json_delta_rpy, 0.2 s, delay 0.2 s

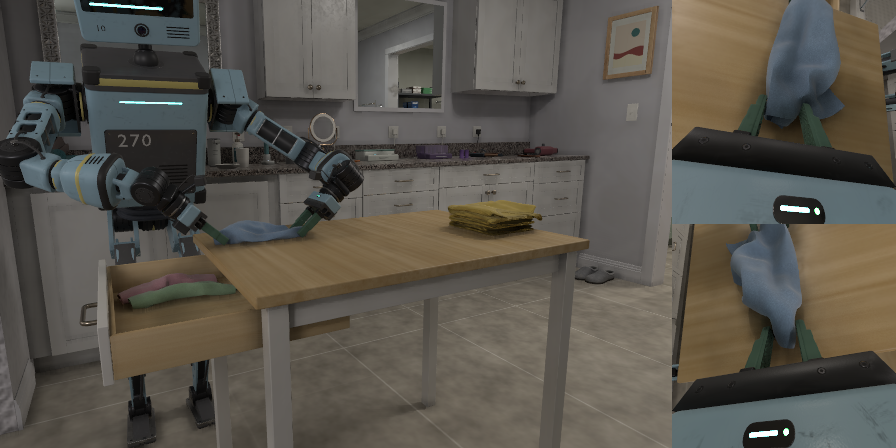R 503 102 778, 0 74 -67, 100 0 0, 33. L 509 312 777, -1 -74 -67, -100 0 2, 46. Base. Camera 1630 -150 1017, -87 45 -18, 46 89 -1

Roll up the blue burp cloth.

{"right": {"grip": 0.23}, "left": {"position": {"x": 0.0, "y": -0.1, "z": 0.1}, "rotation": {"roll": 0.4, "pitch": -0.2, "yaw": 0.0}, "grip": 0.33}}
